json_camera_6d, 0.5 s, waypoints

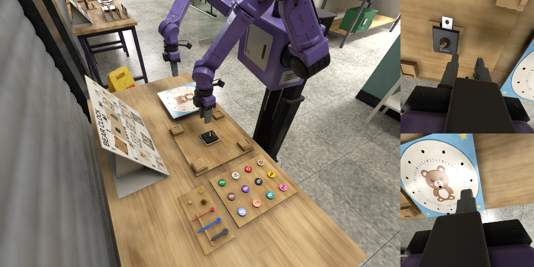R -132 -314 1008, 5 73 68, -42 -61 68, 0. L 22 -69 833, 4 72 69, -47 -59 65, 33. Base. Camera 646, -2 -69 -73
{"right": {"position": [-0.132, -0.314, 1.008], "rotation": [-0.908, 0.316, -0.275, -0.416, -0.605, 0.679], "gripper": 0.000}, "left": {"position": [0.022, -0.069, 0.833], "rotation": [-0.882, 0.351, -0.315, -0.469, -0.593, 0.654], "gripper": 0.033}, "base": [0.000, 0.000, 0.000]}

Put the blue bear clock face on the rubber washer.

{"right": {"position": [-0.143, -0.301, 1.084], "rotation": [-0.883, 0.349, -0.314, -0.466, -0.567, 0.679], "gripper": 0.000}, "left": {"position": [-0.014, -0.132, 0.915], "rotation": [-0.882, 0.353, -0.313, -0.471, -0.700, 0.537], "gripper": 0.033}, "base": [0.000, 0.000, 0.000]}
